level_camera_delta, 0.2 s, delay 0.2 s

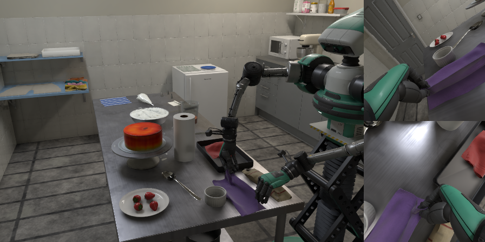R 206 701 1267, 22 76 -61, -25 64 72, 0, tips 14 42 124, 23 49 125, 4 49 127, -12 47 121, -28 49 109. L 292 706 1068, -38 93 -4, 87 37 33, 0, tips 14 -40 125, 21 -49 125, 5 -48 126, -13 -47 122, -28 -49 109. Base. Camera 1594, 0 34 94, 100 1 0

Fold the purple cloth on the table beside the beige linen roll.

R505512502500500501500t504517493i497489495m500493496r500501501l500501500 L506513503500500500500t503479492i499511495m500505497r500500500l500499500
